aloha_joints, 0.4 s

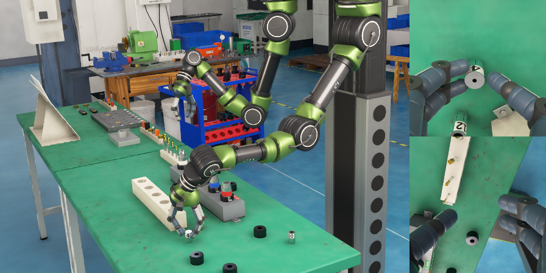R joints 41 11 127 38 -112 141, 424 -437 204, 0 0 -100, -93 -36 0, 42, tips 0 -30 145, 12 29 147, -12 29 147. L joints 5 35 59 30 -67 130, 728 224 38, 0 0 -100, 76 -65 0, 18, tips 0 18 145, 12 -17 147, -12 -17 146. Torso joints 666. Base. Camera 1300 1588 781, -41 -86 -29, -89 45 -6
[0.083, 0.619, 1.027, 0.519, -1.161, 2.262, 0.14, 0.000, 0.018, 0.145, 0.012, -0.017, 0.147, -0.012, -0.017, 0.146, 0.721, 0.196, 2.221, 0.662, -1.954, 2.453, 0.33, 0.000, -0.030, 0.145, 0.012, 0.029, 0.147, -0.012, 0.029, 0.147, 0.666, 0.000, 0.000, 0.000]

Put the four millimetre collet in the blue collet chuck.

[0.083, 0.620, 1.027, 0.519, -1.161, 2.262, 0.08, 0.000, 0.017, 0.145, 0.012, -0.011, 0.147, -0.012, -0.010, 0.146, 0.721, 0.196, 2.221, 0.662, -1.954, 2.453, 0.34, 0.000, -0.030, 0.145, 0.012, 0.030, 0.147, -0.012, 0.029, 0.147, 0.666, 0.000, 0.000, 0.000]
